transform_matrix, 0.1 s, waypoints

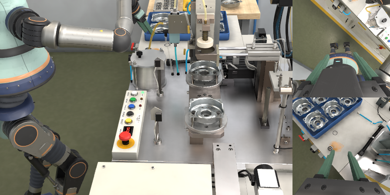R 580 -209 131, 50 -3 -86, -5 -100 0, 44. L 282 -39 382, 0 0 -100, 0 -100 0, 80. Camera -500 -1557 926, 51 66 -55, 77 -64 -5
right matrix: 0.862 -0.052 0.504 0.580 -0.044 -0.999 -0.029 -0.209 0.505 0.003 -0.863 0.131; gripper: 0.044
left matrix: 1.000 0.001 0.001 0.282 0.001 -1.000 0.000 -0.039 0.001 0.000 -1.000 0.382; gripper: 0.080

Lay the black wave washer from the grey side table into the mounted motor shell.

right matrix: 0.849 0.057 0.525 0.662 0.051 -0.998 0.026 -0.187 0.526 0.005 -0.851 0.080
left matrix: 1.000 0.001 0.000 0.282 0.001 -1.000 0.000 -0.039 0.000 0.000 -1.000 0.382
